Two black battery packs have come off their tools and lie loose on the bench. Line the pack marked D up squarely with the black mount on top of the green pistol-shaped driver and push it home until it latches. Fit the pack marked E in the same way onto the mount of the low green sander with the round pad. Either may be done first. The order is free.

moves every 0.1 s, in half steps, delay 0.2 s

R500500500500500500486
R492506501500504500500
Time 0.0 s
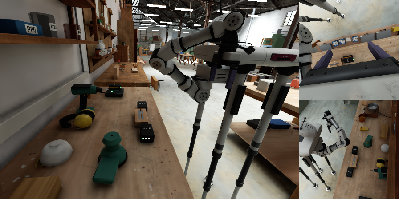C522 R577535392500600500511500401110e514517443

R478516503500512498500
R458530505500522498500
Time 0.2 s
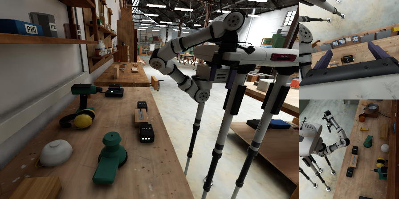C522 R577535392500600500511500401110e514517443

R441542508500530498500
R433548510500536496500
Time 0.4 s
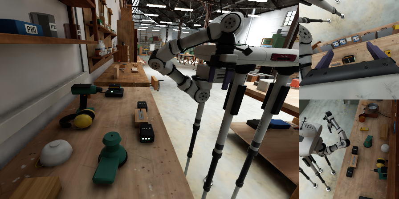C522 R573537393501600500505500400097e513518445

R433546508500538496500
R435544506498538498500
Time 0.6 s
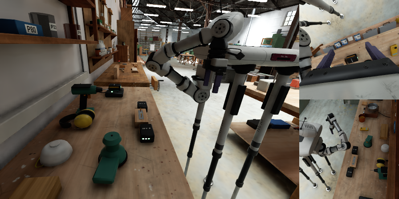C522 R567542394502600500493500400096e509521450

R439544508498538498500
R439544508500540496500
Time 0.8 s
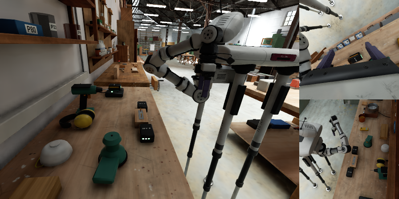C522 R559547395503600499479500402096e506526457

R439542506500540498500
R441542506498538498500
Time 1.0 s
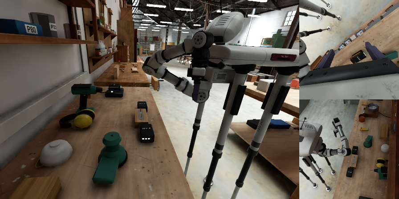C522 R553552396504600498464500407096e504529463

R443542506496538498500
R441540506498538498500
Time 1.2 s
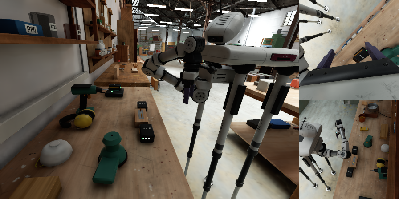C522 R546557396505600498451500413096e503532469

R441540506498538498500
R441542506498538498500
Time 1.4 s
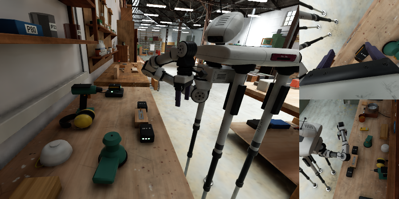C522 R540562397506600495439500421096e503535475

R439542506496538498500
R439542506496538498500
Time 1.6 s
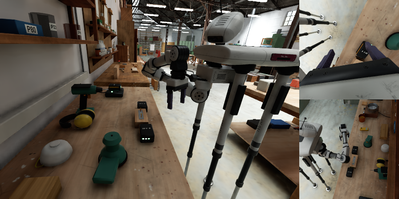C522 R533566398506600494428500431096e503538480

R439542506498538500500
R437544506498538500500
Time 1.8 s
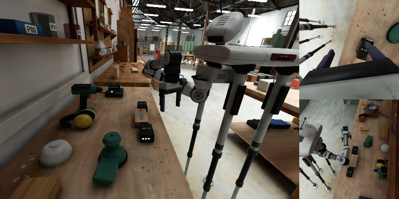C522 R527571399506600492419500442096e503541485

R433546506496540500500
R433550508496540500500
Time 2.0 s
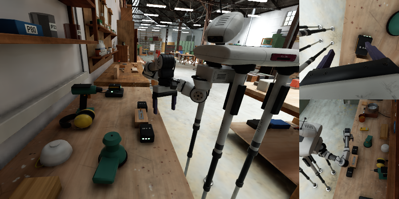C522 R520575400505599491411500454096e503543489

R435556508496538500500
R448556505496530500500
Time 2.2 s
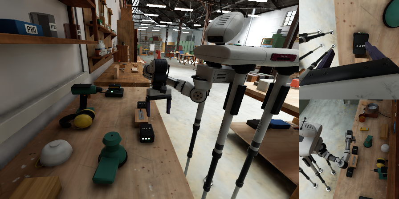C522 R513581400504599489405500468096e504545493

R466550504498520500500
R482534503500510500500
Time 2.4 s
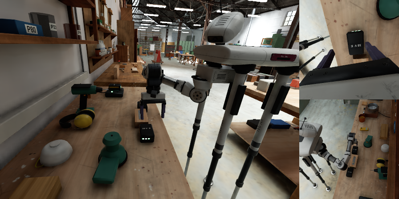C522 R506587401503599487402500481096e504548496

R492516499
hold
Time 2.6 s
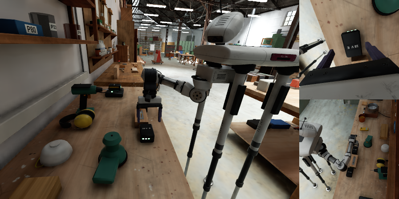C522 R503592402502599486401501487096e505551498

hold
R500500500
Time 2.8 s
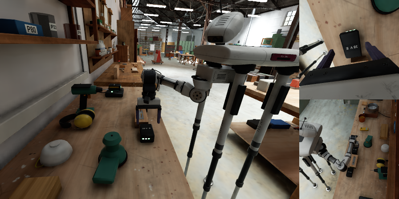C522 R502593402502599486401500488096e505552498

R498512504
R496526506500502500500
R493544508
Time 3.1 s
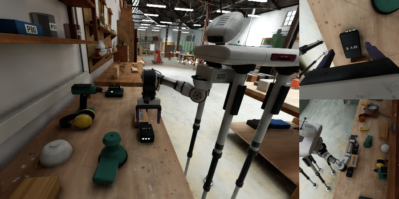C522 R502593402502599486401500488096e504552498

R491556507
R494562504500502502500
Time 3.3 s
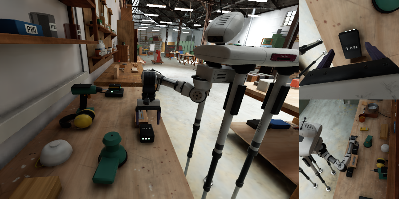C522 R502596402502599486401500488096e505553499

R498562498
R500550496
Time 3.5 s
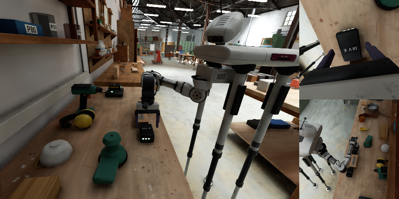C522 R501602403502599487401500488096e505556500

R500536496500500500460
R500520498500500500460
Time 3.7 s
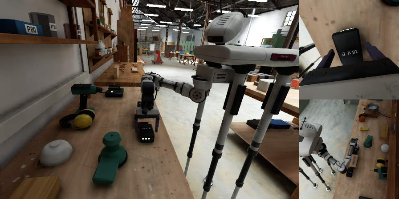C522 R501609403501599487401500489096e504559501

R500508500500500500460
R500502500500500500460
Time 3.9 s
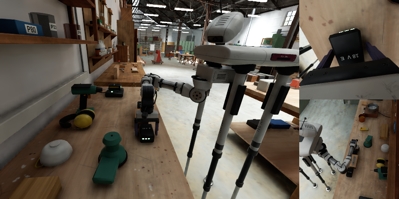C522 R501613403501599487401500489096e504561500

R500500500500500500460
R500500500500500500490
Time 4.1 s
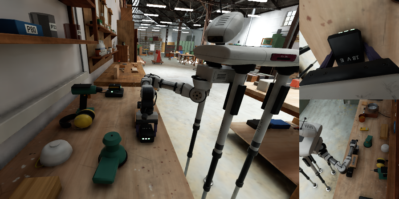C522 R501614403501599487401500489075e504562500

R500500500500500500490
R500500500500500500490
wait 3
R500484500
R500462500
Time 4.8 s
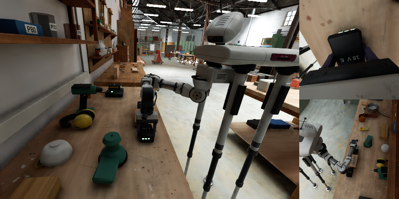C522 R501614403501599487401500489072e504562500

R498432498
R499408490
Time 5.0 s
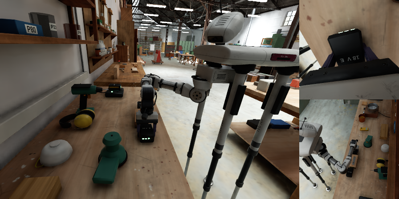C522 R501613403501599487401500489072e504561500

R494404468500502500500
R488416441500504500500
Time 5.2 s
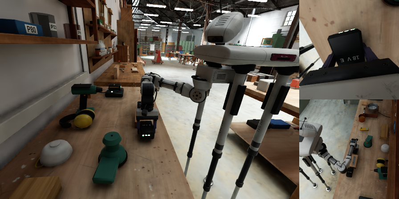C522 R501607403501599487401500489072e504558500

R481442417500506500500e478468414
R479464400498506500500
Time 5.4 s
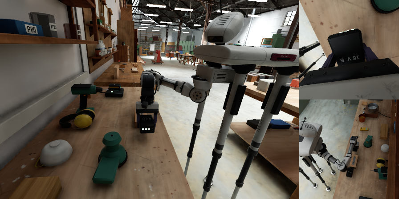C522 R500596400501599486401500490072e504552496

R479476396500506502500
R477478394500508502500
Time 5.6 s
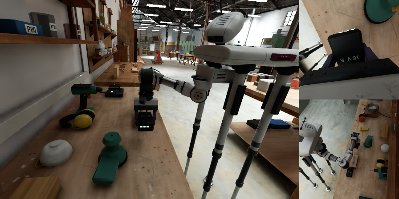C522 R498589391501599487400500492072e501548487

R477480394498508502500
R477484394498506502500
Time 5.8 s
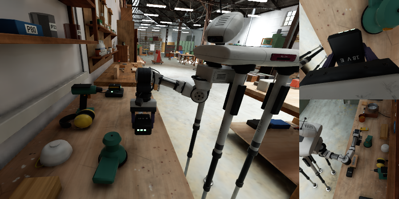C522 R496587380501599487400500494072e499546476

R477496396500506500500
R480508404500506500500
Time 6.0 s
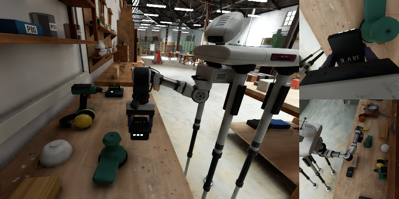C522 R493585368500599487400500497072e499544464

R485522429
R489530457498504502500
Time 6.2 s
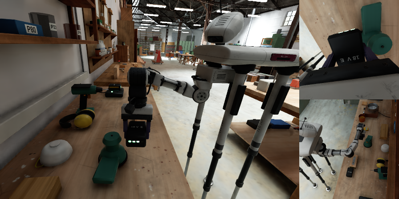C522 R491584357500599487400500499072e499544453

R493522482
hold
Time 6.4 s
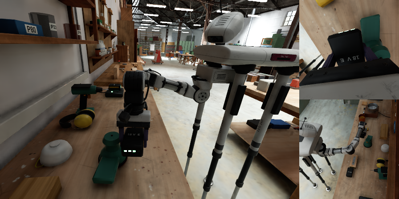C522 R489587349500599487400500501072e500545444

hold
hold
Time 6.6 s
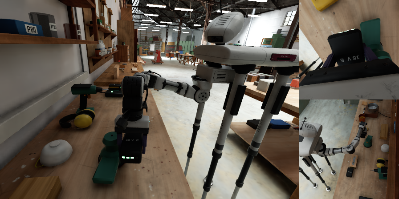C522 R488590346500599486400500502072e500546442

hold
R498484500
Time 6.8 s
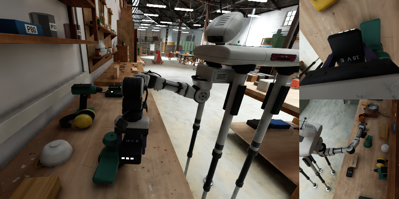C522 R488590346500599486400500502072e500546442

R494468498
R483454491
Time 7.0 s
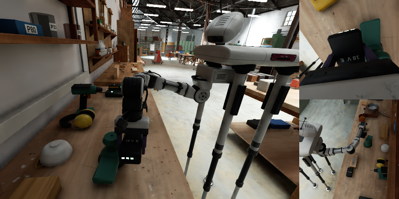C522 R488590346500599486400500502072e500546442

R469450484
R452466475
